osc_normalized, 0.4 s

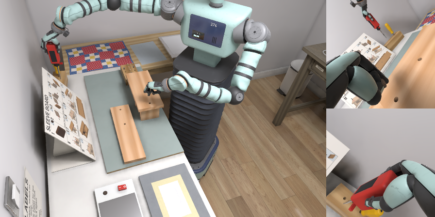R 538 -617 1147, 0 1 -100, 68 -73 0, 35, tips 14 14 105, 16 61 105, 3 61 105. L 424 -112 1029, 4 -34 -94, -38 86 -33, 0, tips 18 -37 68, 14 -40 104, 5 -37 62. Base. Camera 1214 400 1867, -62 -34 -70, -52 85 5

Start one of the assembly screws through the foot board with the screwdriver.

[-0.248, 0.237, 0.087, 0.002, 0.002, 0.007, 0.50, 0.000, 0.000, 0.000, 0.000, 0.000, 0.000, 0.000, 0.000, 0.000, 0.000, 0.000, 0.000, 0.000, 0.000, 0.000, 1.00, 0.000, 0.000, 0.000, 0.000, 0.000, 0.000, 0.000, 0.000, 0.000, 0.000, 0.000, 0.000]
